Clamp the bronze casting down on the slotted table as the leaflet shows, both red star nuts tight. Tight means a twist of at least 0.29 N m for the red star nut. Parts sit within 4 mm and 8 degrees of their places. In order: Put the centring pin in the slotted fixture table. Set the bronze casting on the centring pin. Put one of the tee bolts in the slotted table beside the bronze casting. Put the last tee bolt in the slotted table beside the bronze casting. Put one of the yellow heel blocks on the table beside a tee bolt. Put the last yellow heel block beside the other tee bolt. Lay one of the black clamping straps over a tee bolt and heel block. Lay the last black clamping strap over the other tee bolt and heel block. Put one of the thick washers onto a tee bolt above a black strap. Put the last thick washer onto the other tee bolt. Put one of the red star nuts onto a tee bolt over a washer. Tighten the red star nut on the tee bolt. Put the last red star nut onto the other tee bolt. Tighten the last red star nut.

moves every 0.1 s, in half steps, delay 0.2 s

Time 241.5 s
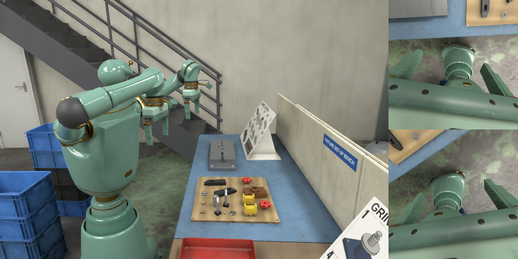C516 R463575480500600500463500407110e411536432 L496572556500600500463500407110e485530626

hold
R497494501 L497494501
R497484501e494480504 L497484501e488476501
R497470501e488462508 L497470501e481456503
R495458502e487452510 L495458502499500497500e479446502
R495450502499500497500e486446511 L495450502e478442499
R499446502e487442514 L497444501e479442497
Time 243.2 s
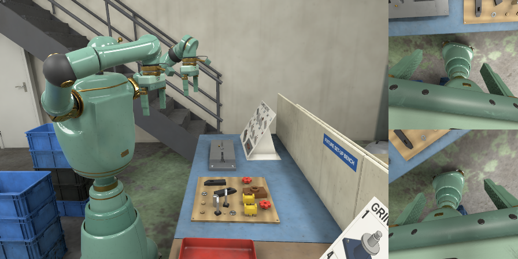C516 R462547481500600500463500407110e405506439 L495544556501600500463500407110e475499625

R500458500e494454508 L500460500e491456496
R500460500e494456508 L500460500500500500500e491458496
R500470500500500500500e498462505 L500468500e495464498
R501482498e499472502 L500482500e498472499
Re499486502
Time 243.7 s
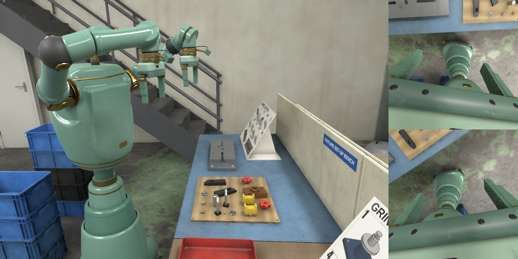C516 R462537481500600500463500407110e403494441 L495533556501600500463500407110e473487625

R500500500 L500500500
hold
L500496500500500500500
hold
hold
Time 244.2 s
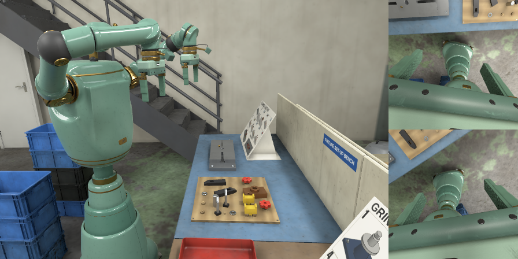C516 R463536480500600500463500407110e403491441 L496532556500600500463500407110e473484624

B502499499
B505499497
B507498494
B509497492
B512496491
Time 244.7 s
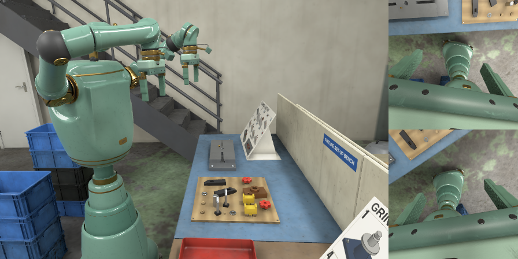C516 R463536479500600500463500407110e403491441 L496532554500600500463500407110e474484623

B515495489
B517494487
B519494485
B521493484
B522492483
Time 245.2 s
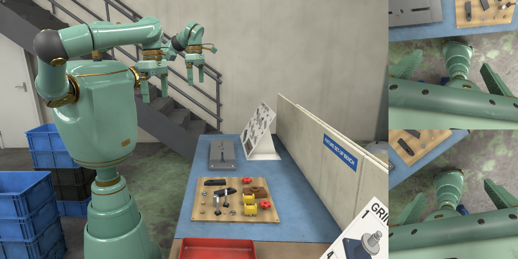C516 R466536471500600500459500409110e404491435 L502532544500600500459500409110e481484615

B524492482
B525491480
B526491479
B527491479
B528491479
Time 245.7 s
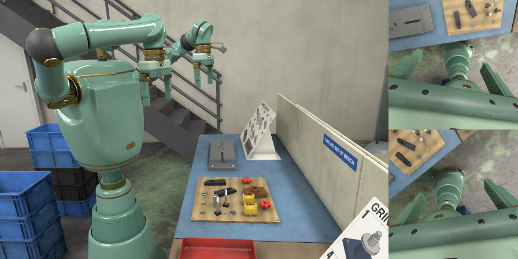C516 R470536456500600500453500412110e405491425 L511532527500600500453500412110e494484599

B528490479
B528490479
B527491479
B527491479
B526491480
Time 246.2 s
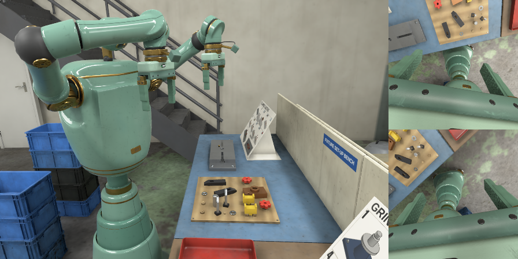C516 R473536438500600500446500416110e406491413 L519532506500600500446500416110e509484580

B525492481
B524492482
B522492483
B520493484
B518494486
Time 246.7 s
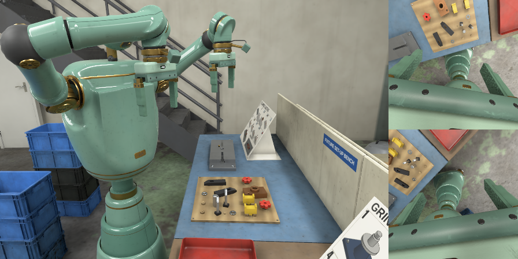C516 R475536422500600500440500420110e406491401 L526532486500600500440500420110e521484560

B517495487
B515495489
B512496491
B509497493
B506498495
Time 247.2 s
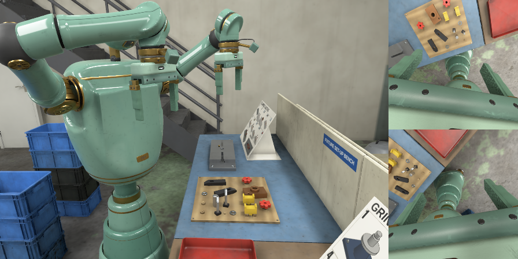C516 R475536411500600500436500423110e406491393 L529532473500600500436500423110e528484546

B504499497
hold
hold
hold
R493498501 L497514503500500500460
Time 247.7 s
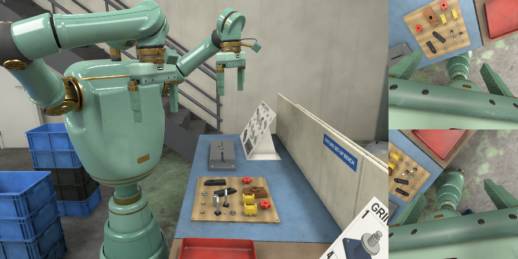C516 R475536409500600500435500424110e406491391 L530532469500600500435500424110e530484542

R485498500 L495534502500500500460
R473498497 L491562500500502500460
R462500496 L485584500500504500460
R450500495 L481596503
R439498495 L480600506500502500500
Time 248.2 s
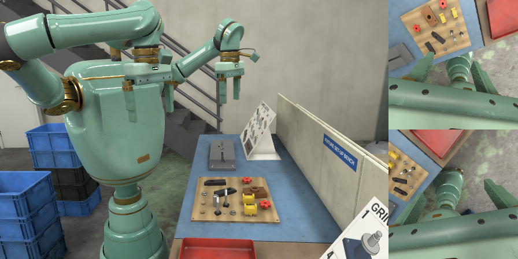C516 R471536408500600500435500424110e403491390 L529542470500600500435500424056e532487542

R431498493 L481602509500504500500
R424498493 L483602510
R422500489 L483602510498502499500
R422502489 L479602508498504499500
R428502490 L481602509
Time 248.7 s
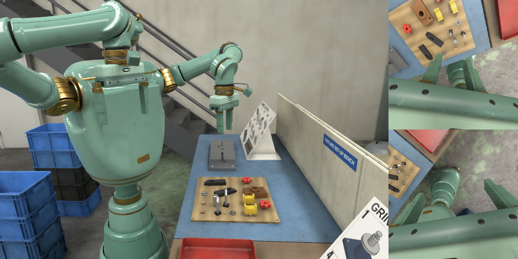C516 R454536406501600499435500424110e387493387 L524569471500600500433501426041e538500541

R434500490 L483602508499502502500
R442498492 L482602507499502502500
R451496496 L480600506500504500500
R466496498 L480600504
R478498499 L485602504498504499500
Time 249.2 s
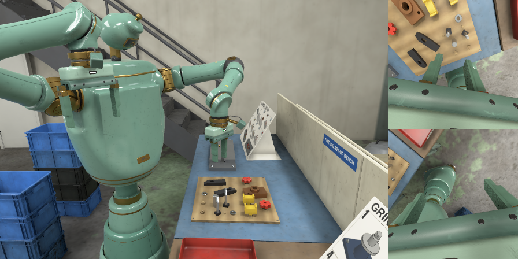C516 R437536403501600500435500424110e369499387 L519597473500600500431500428041e542516538

L487600505
R498498499 L489592504500502500500
L494568504500502500500
L495544502
L497520501
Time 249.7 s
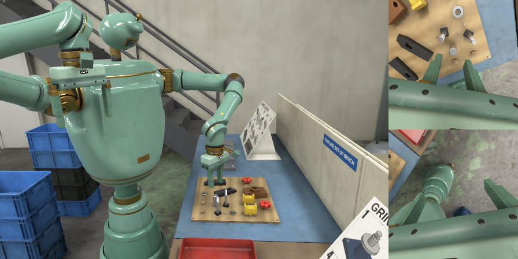C516 R433536403500600500435500424110e365500388 L515623474500600501429500430041e542532532

R499500502 L499506502
hold
hold
L502512501
L502528501
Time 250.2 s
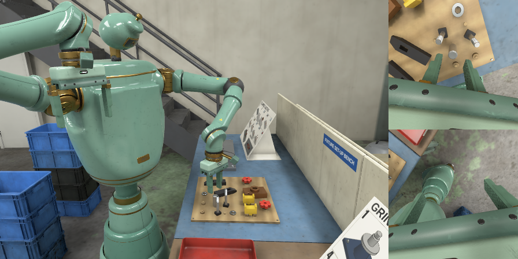C516 R433536403500600500435500424110e365500388 L515627474500600500428500430041e541537532

L502540501
L501542503
L499534502
L500522500
L500510500
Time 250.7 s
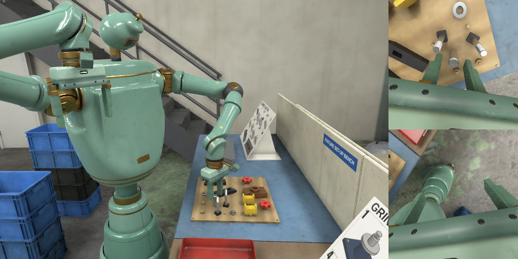C516 R433536403500600500435500424110e365500388 L515636474500600500428500430041e540542531

hold
L499500502
hold
L499500502500500500460
hold
hold
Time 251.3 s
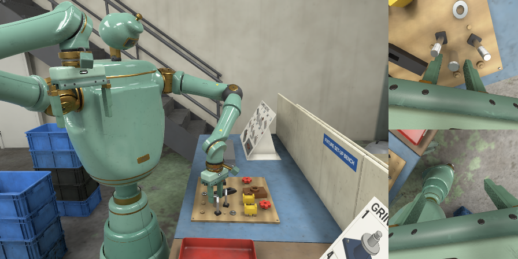C516 R433536403500600500435500424110e365500388 L515638474500600500428500430041e540544530

hold
L500496500
L500484500
L499468502
L501460513500498500500
L503462532500494500500
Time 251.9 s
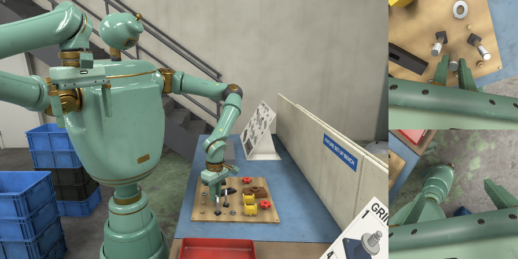C516 R433536403500600500435500424110e365500388 L515637474500600500428500430019e540543531

L513474563500492500500
L522488589500492500500
L525494601500492500500
L525494605502490501500
L525492605502490501500
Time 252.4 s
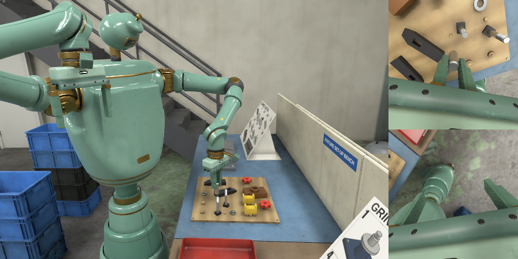C516 R433536402500600500435500424110e365500388 L518629487500600499432500427019e543537544

L527492606500490500500
L527492606500490500500e469496624
L527490606503490499500e459496622
L526492608503490499500
L524494609502490501500
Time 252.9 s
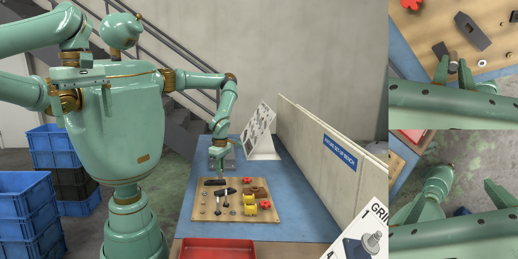C516 R433536403500600500435500424110e365500388 L524627515500600499439499421019e539535576

L522494608500490500500
L520494607500490500500
L516494610503490499500
L514492611503490499500
L514492611500490500500e405490569
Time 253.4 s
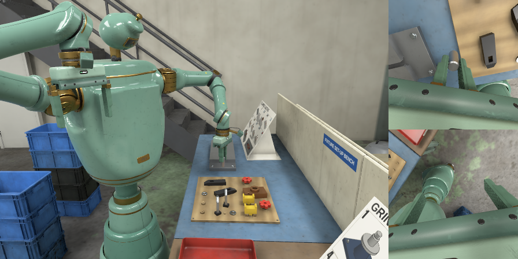C516 R433536403500600500435500424110e365500388 L530625544500600499446499416019e521532605

L515494609500490500500e408492558
L513496609502490501500e416492546
L511496608503490499500
L511494608501490498500
L509492607500490500500e438490521
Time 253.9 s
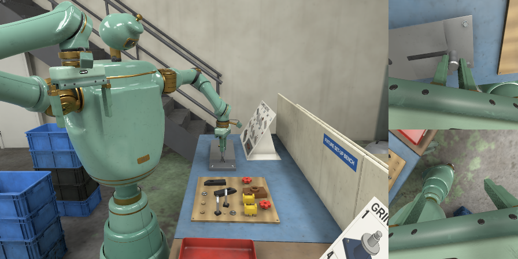C516 R433536403500600500435500424110e365500388 L534624573500600500454499411019e497529622

L507492606500490500500e445496515
L509492607502492501500e453498512
L509496598503492499500
L508504580501494498500
L506518551
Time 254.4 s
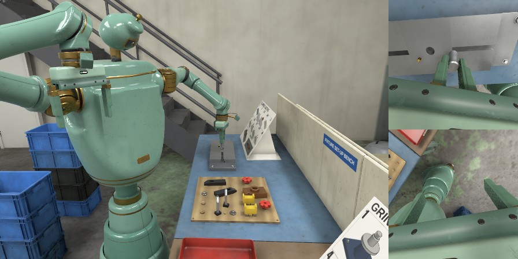C516 R433536403500600500435500424110e365500388 L536622602500600500462500407019e481527627

L505526524
L501518507
L500506500
hold
hold
